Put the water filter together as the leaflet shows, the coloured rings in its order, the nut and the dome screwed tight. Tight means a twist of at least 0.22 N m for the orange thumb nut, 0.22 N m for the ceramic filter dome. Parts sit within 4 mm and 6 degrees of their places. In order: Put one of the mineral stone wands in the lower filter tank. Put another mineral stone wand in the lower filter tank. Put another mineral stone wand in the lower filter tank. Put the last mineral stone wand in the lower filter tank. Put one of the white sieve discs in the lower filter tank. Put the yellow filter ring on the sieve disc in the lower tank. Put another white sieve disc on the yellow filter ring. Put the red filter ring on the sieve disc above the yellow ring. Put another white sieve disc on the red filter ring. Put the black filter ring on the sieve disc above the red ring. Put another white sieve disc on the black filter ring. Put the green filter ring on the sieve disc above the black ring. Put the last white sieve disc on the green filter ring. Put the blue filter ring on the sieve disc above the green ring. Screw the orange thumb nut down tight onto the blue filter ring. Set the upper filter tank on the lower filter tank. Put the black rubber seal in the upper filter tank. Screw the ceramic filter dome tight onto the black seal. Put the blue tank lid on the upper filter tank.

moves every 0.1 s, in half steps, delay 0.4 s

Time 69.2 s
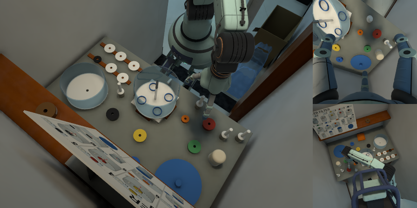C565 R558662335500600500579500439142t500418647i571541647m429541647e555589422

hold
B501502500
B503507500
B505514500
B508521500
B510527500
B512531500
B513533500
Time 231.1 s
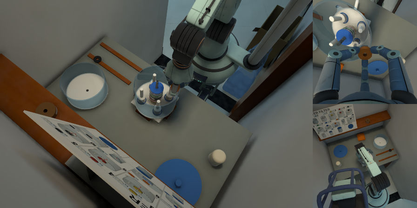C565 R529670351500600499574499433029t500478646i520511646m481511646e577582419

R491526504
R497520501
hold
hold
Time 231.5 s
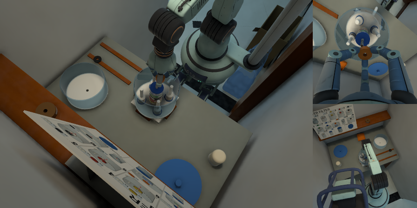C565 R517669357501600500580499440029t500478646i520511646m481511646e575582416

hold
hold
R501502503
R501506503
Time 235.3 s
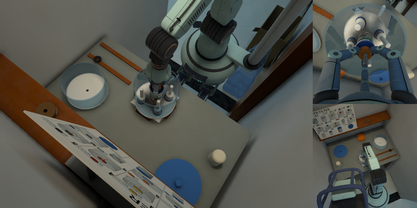C565 R517686358500600500580500440029t500478646i520511646m481511646e571583412

R500500500500604500500
R500500500500604500500i467483477
R500500500500604500500
R500500500500604500500
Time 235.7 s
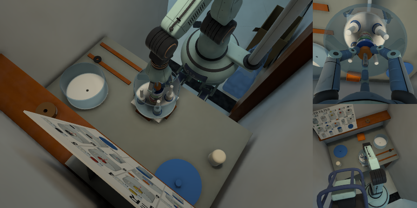C565 R517687358500600500532500405028t500479645i520511645m481511646e571583412

R500500500500604500500
R498500499500606500500
R498500499500602500500
R498500499500604500500
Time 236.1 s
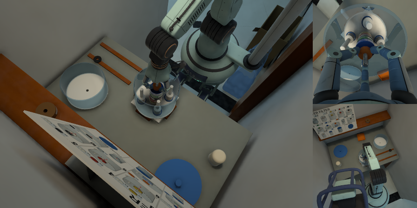C565 R517687358500600500456500410028t500479645i520512645m481511646e571583412

R498500499500602500500
R498500499500604500500
R498500499500604500500
R498500499502604501500
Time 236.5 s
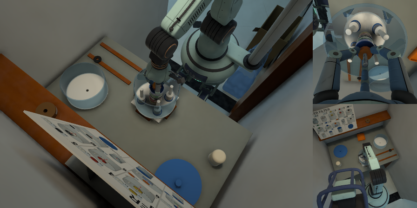C565 R517687358500600500406500467028t500479645i520511645m481511646e571583412

R498500499502604501500
R497500501499604502500
R497500501499606502500
R497500501500604500500
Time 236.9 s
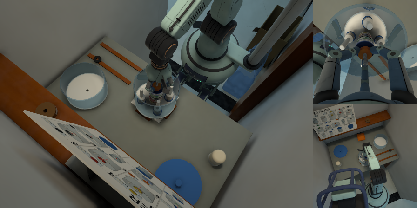C565 R517687358501600500409500542028t500479645i519511645m481511646e571583412

R497500501500602500500
R499500502500604500500
R499500502500604500500
R499500502500598500500
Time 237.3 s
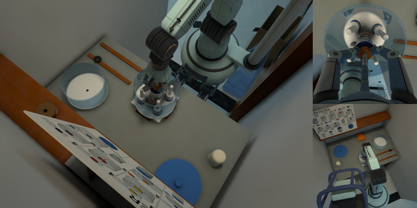C565 R517687358500600500465500594028t500479645i519512645m481511646e571583412

R499500502502562501500
hold
R499500502500504500500i469482478m533482476
hold
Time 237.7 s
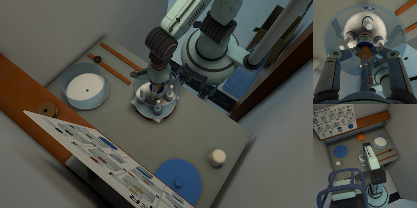C565 R517687358501600500540500592028t500479645i519512645m480511646e571583412

hold
R499500502500494500500t500520490i475486485m526485484
R499500502500490500500t500507497i491495496m510495496
R499500502500482500500t500499500i501500500m499501500
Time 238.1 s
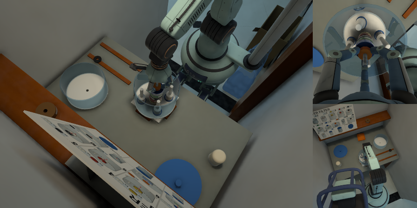C565 R517687358500600500557500582028t500479645i519512645m480511646e571583412

R500500500502468501500t500497500i503501500m498502500
R500500500500438500500t500496500i505502500m497503500
R500502500500408500500t500493500i507503500m495505500
R500500500500392500500t500493501i507503501m494505500
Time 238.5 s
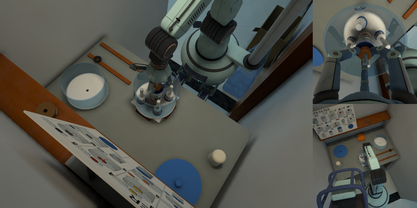C565 R517687358500600500553500585029t500478646i519512645m479511646e571583412

R500500500500388500500i504501501m496503500
R500500500500388500500t500498501m499501501
R500502500500390500500
R500500500500390500500m501499500
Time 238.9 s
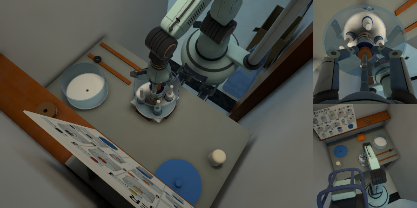C565 R517687358500600500503500600041t500471646i525515646m475514646e571583412

R500500500500390500500
R500500500500392500500
R500500500500390500500
R500500500500390500500
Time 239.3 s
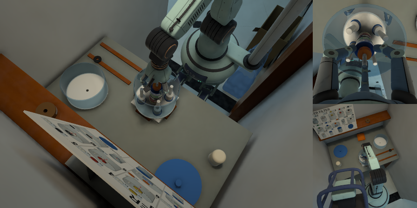C565 R517687358500600500428500570048t500468647i527515646m472516647e571583412

R500500500501388498500
R500500500501392498500
R500500500500390500500
R500500500500390500500
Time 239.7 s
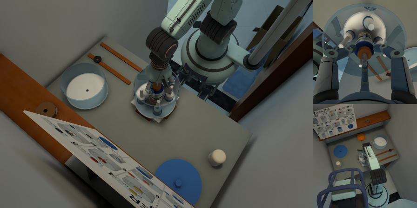C565 R517687358499600500400499495047t500468647i527515646m473515647e571583412

R500500500500390500500
R500500500500388500500
R500500500500390500500
R500500500500392500500
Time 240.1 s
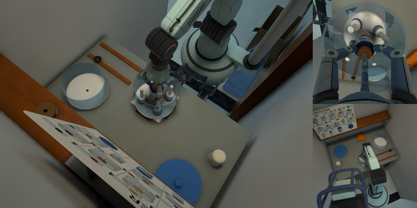C565 R517687358500600500435500424047t500468647i527515646m473515647e571583412

R500502500500390500500
R500502500500388500500
R500500500500390500500
R500500500500392500500
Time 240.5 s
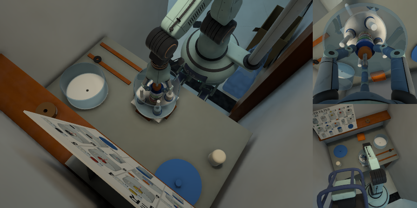C565 R517687358500600500512500401047t500468647i527515646m473515647e571583412

R500500500500392500500
R500500500500390500500
R500500500500390500500t500507500i495498500m505497500
R500500500500390500500t500513500i490495500m510494500
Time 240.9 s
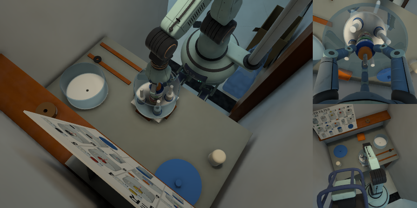C565 R517687358500600500581500442047t500468647i527515646m473515647e571583412

R500500500500398500500i490494500
R500500500500434500500t500507497i491495497m509495497
Rt500516492i481488489m521489488
Rt500523486i472483480m530484479
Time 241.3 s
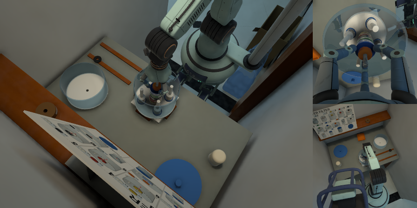C565 R517687358501600500598499520042t500472647i525515646m475514647e571583411

Rt500519490i477486486m526487485
R500498500500508500500t500517491i479488487m523488486
R500498500500544500500t500518491i478487487m524488486
R500498500500582500500
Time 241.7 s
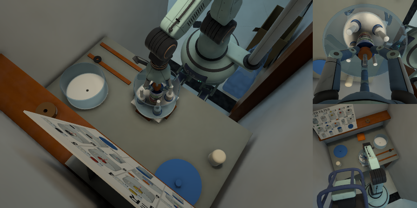C565 R517687358501600500583499556029t500478646i519511646m479511646e571583411

R500498500500602500500
R500498500500606500500t500521489i474486484m526485483
R500498500502606501500t500523488i471484481m529483480
R500498500502606501500t500526486i468483478m532481477
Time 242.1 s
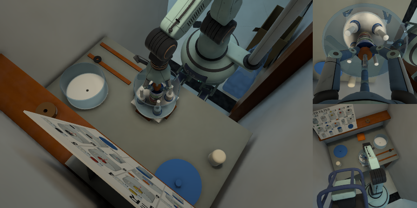C565 R517687358501600500593499536029t500478646i520511646m480511646e571583411

R500498500500604500500
R500498500500604500500
R500498500500606500500
R500498500500606500500
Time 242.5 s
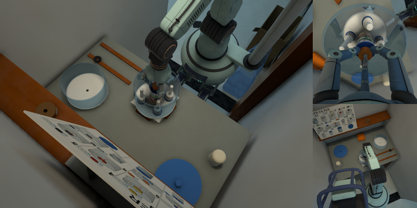C565 R517687358500600500591500459028t500478646i520511646m481511646e571583411

R500498500500606500500
R500498500500606500500
R500498500500604500500
R500498500500606500500
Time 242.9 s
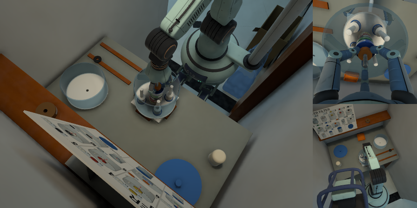C565 R517687358500600500536500407028t500479646i520511646m481511646e571583411

R498498499502606501500
R498498499500606500500
R498498499500606500500
R498498499500606500500
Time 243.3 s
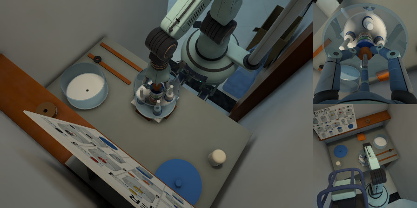C565 R517688358500600500460500409028t500479646i520511646m481511646e571583412

R498498499500604500500
R498498499500606500500
R498498499500606500500
R498498499500604500500
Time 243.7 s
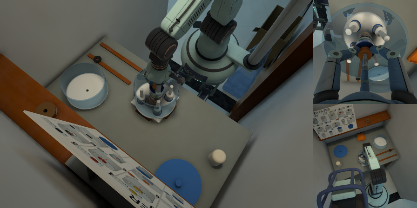C565 R517688358500600500407500464028t500478646i520511646m481511646e571583411

R499498502500604500500
R499498502500604500500
R499498502502606501500
R499498502502606501500
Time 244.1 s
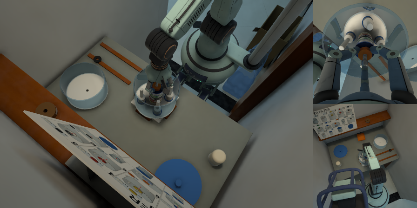C565 R517688358500600500409500541028t500478646i520511646m480511646e571583411

R500498500500604500500
R500498500500604500500
R499498502500606500500i468484477m531481477
R500498500500598500500
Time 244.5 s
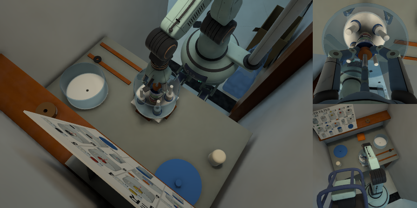C565 R517688358500600500465500594028t500478646i520511646m480511646e571583411

R500498500500564500500
hold
Rt500523488i471485481m529483480
Rt500517491i477489487m523487486
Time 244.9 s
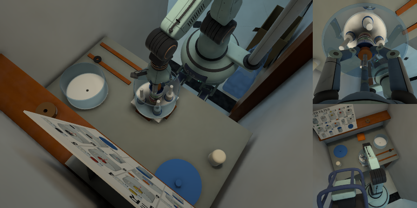C565 R517688358500600500541500591028t500478646i519511645m480510646e571583411

hold
Ri477488487
hold
R500496500
hold
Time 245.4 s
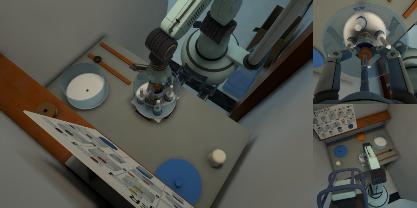C565 R517688358500600500557500582029t500478646i519511646m480510646e571583411

hold
R502496501500496500500t500509496i488494494m513493494
R502496501500492500500t500499500i499500500m501500500
R501496498500484500500t500498500i502501500m498501500
R501498498500470500500t500496500i503502500m497502500
R500498500500438500500t500494500i506503500m495504500
R499500502500408500500t500494500i506503500m495505500
R500500500500394500500i505502500
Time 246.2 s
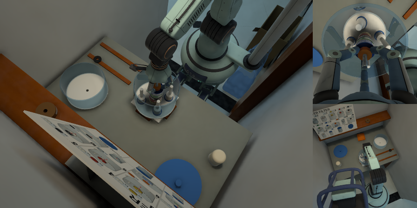C565 R517687358500600500553500585031t500476646i520512646m478510646e571583411

R502500501500390500500
R500500500500390500500i501500500
R499500502500388500500
R500500500500392500500t500499501
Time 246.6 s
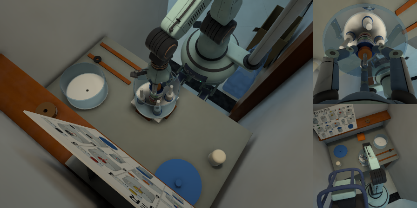C565 R517687358500600500503500600044t500470646i526516646m474514646e571583412

R500500500500390500500
R500500500500388500500
R500500500501392498500
R500500500501390498500
